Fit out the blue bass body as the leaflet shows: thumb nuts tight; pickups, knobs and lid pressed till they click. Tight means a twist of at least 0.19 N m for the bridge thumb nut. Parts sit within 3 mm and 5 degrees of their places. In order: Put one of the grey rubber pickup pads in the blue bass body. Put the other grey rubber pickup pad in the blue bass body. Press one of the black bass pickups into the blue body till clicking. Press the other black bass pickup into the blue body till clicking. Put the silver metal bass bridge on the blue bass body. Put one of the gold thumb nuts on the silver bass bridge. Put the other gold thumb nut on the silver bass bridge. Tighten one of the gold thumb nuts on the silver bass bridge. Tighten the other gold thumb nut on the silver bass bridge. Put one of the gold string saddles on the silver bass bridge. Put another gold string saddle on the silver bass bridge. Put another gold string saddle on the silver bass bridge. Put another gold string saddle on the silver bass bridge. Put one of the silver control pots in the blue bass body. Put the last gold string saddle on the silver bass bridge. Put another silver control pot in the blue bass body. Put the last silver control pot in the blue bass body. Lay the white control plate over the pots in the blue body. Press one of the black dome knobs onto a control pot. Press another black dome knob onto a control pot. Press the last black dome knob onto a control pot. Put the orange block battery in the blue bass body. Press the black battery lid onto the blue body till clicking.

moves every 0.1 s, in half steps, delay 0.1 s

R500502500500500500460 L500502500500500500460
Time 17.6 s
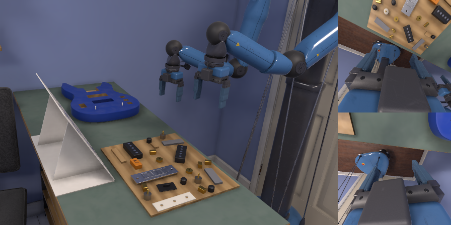C523 R508636605500600500425500567094e584599619 L539601506500600500425500566094e611568529

R501506497500500500460 L500508500500500500460
R502510492500502500460 L502514499500500500460
R501514483500504500500 L508526498500498500500
R503516475500506500500 L515540498500494500460
R505514462500508500500 L525554494500492500472
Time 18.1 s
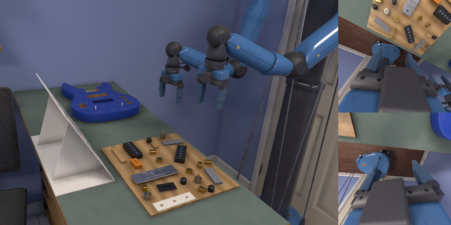C523 R508638602500600500427500568094e584599619 L540604506500600500424500565060e612569529

R505510450500510500500 L534564491500488500500
R505506440498512501500 L547572488500484500500
R506504430498514501460 L556576484500480500500
R507504420500516500500 L566576481500476500500
R507504416500518500500 L576576479500474500500
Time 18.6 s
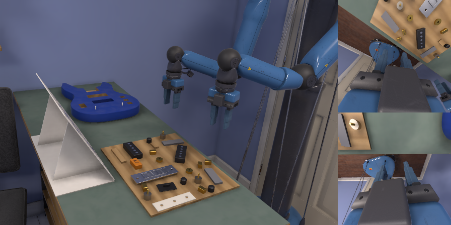C523 R510640584500600501437499577038e581598615 L554625502500600500414500551039e627582530

R506502414498518501500 L582570477500472500500
R508502413497518499500 L582560477500470500500
R508504413499518498500 L584546476500470500500
R507508416500518500500 L585534478500470500500
R507518420498516501500 L582522477500470500500
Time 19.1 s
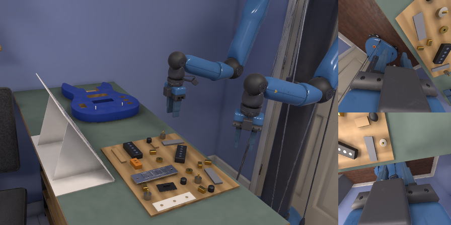C523 R512640560500600501451499587038e575595606 L577639496500600500403500525039e647593533

R506528430497514499500 L578510478499472498500
R505534440497512499500 L569504483499476498500
R503538451498510501500 L559504485500480500500
R503538463500508500500 L548504487500484500500
R502532473500506500500 L539504490499486498500
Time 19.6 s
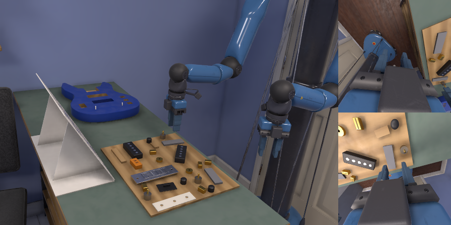C523 R513648545500600500461500592038e572593599 L594639491499600500400499504039e657596536

R502522485 L526504493499490498500
R500512493 L516504495500494500500
R499506498 L511504498
hold
hold
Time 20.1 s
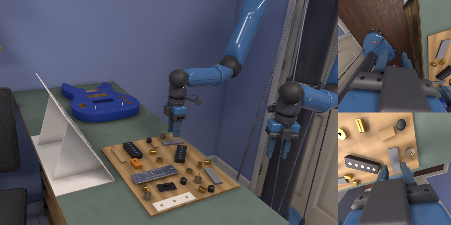C523 R513651542500600500462500593038e571592597 L600640489500600500400500497039e662597538

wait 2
R500504500
hold
R500506500 L500504500
L500506500
R501506502
hold
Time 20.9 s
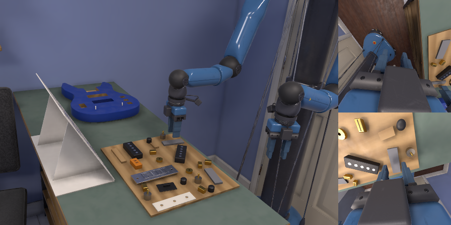C523 R513652542500600500462500593038e571592597 L600640489500600500400500498039e662597538

R500504500
hold
R500512500
R501526502500502500500
R501538502
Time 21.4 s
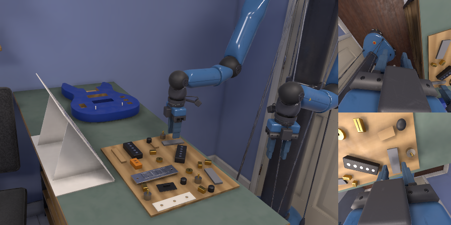C523 R513653542500600500463500593038e571592597 L600640489500600500400500498039e662597538

R501544502
R501534502
R501520502
hold
hold
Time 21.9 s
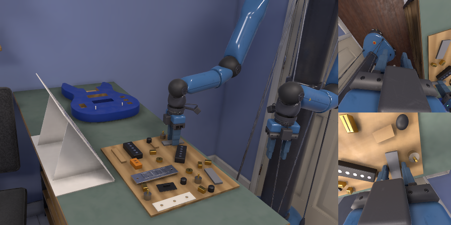C523 R513661542500600500463500593038e571592597 L600640489500600500400500498039e662597538

R500504500500500500477
hold
hold
hold
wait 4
R500494500 L506504499500496500500
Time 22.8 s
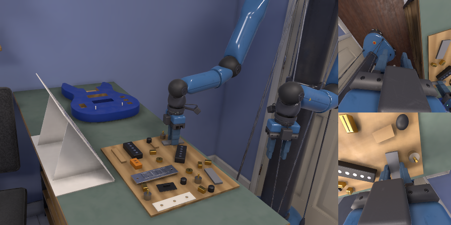C523 R513661542500600500463500593029e570592597 L600640489500600500400500498039e662597538

R500484500 L514504496500494500500
R501466502 L526504493500490500500
R501450502 L538504489500484500500
R494438506500498500500 L552504485500478500500
R488436512500494500500 L559502482500476500500
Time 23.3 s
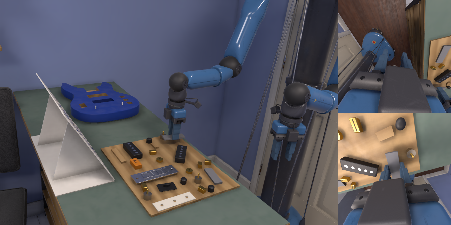C523 R513653542500600500463500593029e571592597 L605640488500600500401500489039e664598539

R479448523500490500500 L559502482500476500500
R471464532500486500500 L556504484499476498500
R459482544500480500500 L548504487499480498500
R452496551502476499500 L536504490500484500500
R451504554502476499500 L520504495500490500500
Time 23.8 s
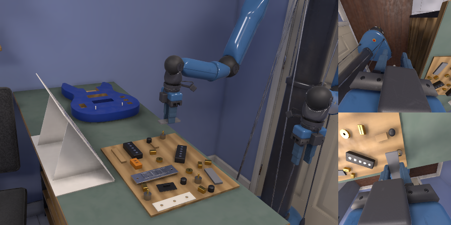C523 R505640551500600500450500587029e567592600 L621640483499600500406499466039e672599543

R453504553500478500500 L510504496
R459504544501480502500
R467504534501484502500
R480504524500490500500
R490502513500494500500
